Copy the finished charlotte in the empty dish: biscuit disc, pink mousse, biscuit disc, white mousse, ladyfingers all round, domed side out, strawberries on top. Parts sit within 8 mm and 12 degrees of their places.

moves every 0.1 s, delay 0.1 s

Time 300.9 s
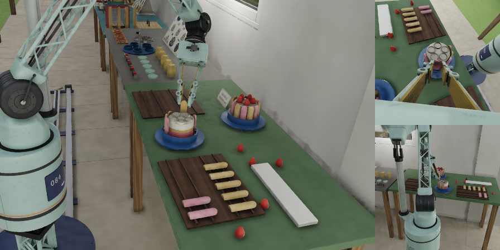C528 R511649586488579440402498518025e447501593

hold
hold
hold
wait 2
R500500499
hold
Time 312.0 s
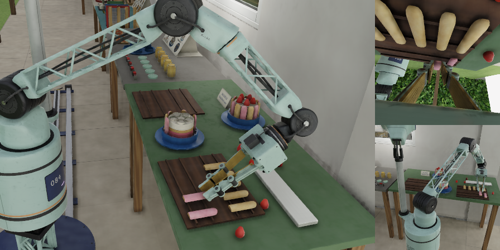C528 R530667469426562475534503406025e499545510

R500490513513494500500
R500492515515493499500
R499491516516493499500
R498490517515493499500
R499491517515492499500
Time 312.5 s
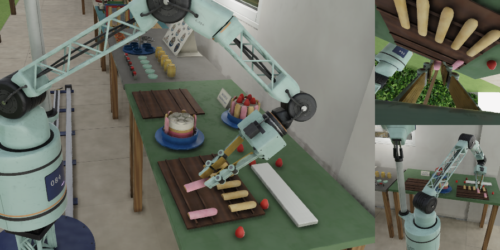C528 R530660477430569482546524414025e494536512

R499490519515492499500
R498492519515492499500
R498493519515492499500
R499491520515492498500
R499491520515492498500
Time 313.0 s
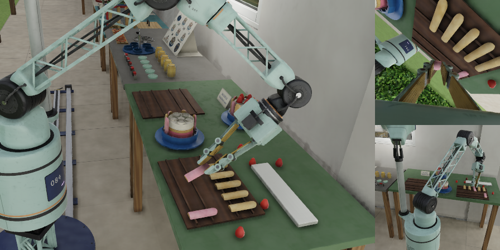C528 R529655487434574490560545433025e488529514

R498492521514491498500
R498493521514491498500
R498493521514491498500
R499493520514491498500
R498494522514491497500
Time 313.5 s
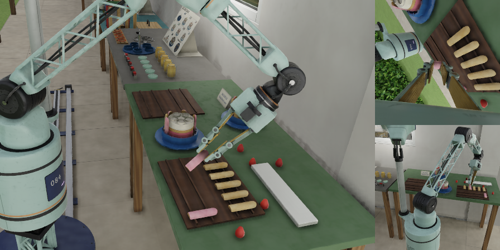C528 R528651499438578498572556459025e483522518

R498495523514491497500
R498495524514491497500
R498495524514490497500
R497495524514490497500
R498495524514491497500
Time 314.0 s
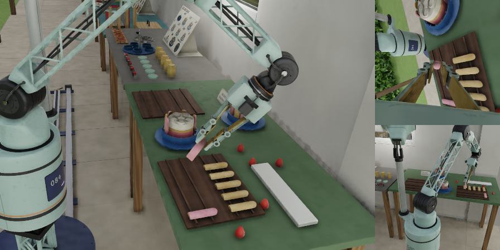C528 R527648512442581506580559490025e479516522

R498496523514491497500
R498496523514490496500
R498496523513490496500
R499496522513490496500
R500497522513490496500
